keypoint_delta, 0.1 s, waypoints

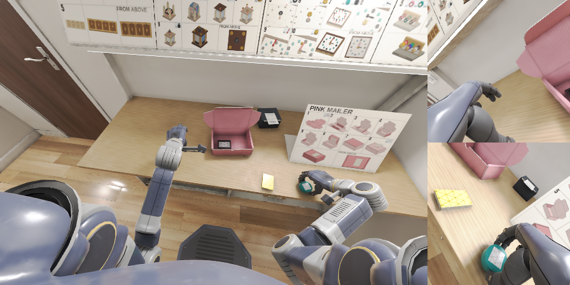R 430 666 238, 0 100 0, -28 0 96, 44, tips 15 14 124, 24 74 125, 6 73 125, -10 40 65, -21 39 59. L -135 536 409, -1 93 38, 10 37 -92, 79, tips 15 1 124, 24 -94 126, 6 -94 125, -10 -40 66, -22 -39 59. Base. Camera 1472, 0 81 59, 100 0 0

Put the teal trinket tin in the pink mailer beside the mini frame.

R500478500495501515504501485t502525496i499488498m500490497r500500499l500500499 L500500500501501496500498505t500500500i500500500m500500500r500500500l500500500 B500500500
